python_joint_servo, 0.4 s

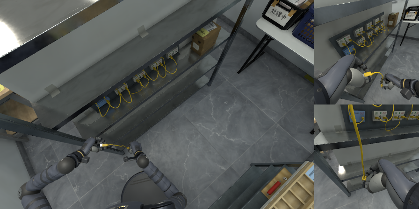R joints -6 15 -27 119 7 -58 54, 435 -39 855, 9 56 -82, 99 -17 0, 2, tips 15 34 124, 16 59 126, 7 44 67, -10 40 58, -21 40 53. L joints 62 43 -54 132 57 -79 77, 445 42 1115, -8 -46 -88, -99 17 0, 3, tips 17 -35 125, 16 -59 125, 7 -45 63, -10 -43 56, -22 -42 51. Torso joints 758. Base. Camera 253 -298 2026, 37 -1 -93, -22 -97 -8
right.servo_j([-0.108, 0.256, -0.468, 2.081, 0.121, -1.011, 0.942])
right.gripper.move(0.002)
right.move_thumb(0.015, 0.034, 0.124)
right.move_index(0.016, 0.059, 0.126)
right.move_middle(0.007, 0.044, 0.067)
right.move_ring(-0.010, 0.040, 0.058)
right.move_little(-0.021, 0.040, 0.053)
left.servo_j([1.078, 0.751, -0.938, 2.305, 1.000, -1.375, 1.350])
left.gripper.move(0.003)
left.move_thumb(0.017, -0.035, 0.125)
left.move_index(0.016, -0.059, 0.125)
left.move_middle(0.007, -0.045, 0.063)
left.move_ring(-0.010, -0.043, 0.056)
left.move_little(-0.022, -0.042, 0.051)
torso.move(0.758)
base.move(0.000, 0.000, 0.000)

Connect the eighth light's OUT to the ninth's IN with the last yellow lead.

right.servo_j([-0.045, 0.326, -0.541, 2.129, 0.071, -1.061, 0.819])
right.gripper.move(0.000)
right.move_thumb(0.017, 0.047, 0.120)
right.move_index(0.018, 0.044, 0.121)
right.move_middle(0.007, 0.044, 0.062)
right.move_ring(-0.010, 0.041, 0.057)
right.move_little(-0.021, 0.040, 0.052)
left.servo_j([1.011, 0.801, -0.938, 2.302, 0.992, -1.293, 1.296])
left.gripper.move(0.000)
left.move_thumb(0.018, -0.048, 0.121)
left.move_index(0.018, -0.047, 0.121)
left.move_ring(-0.010, -0.043, 0.055)
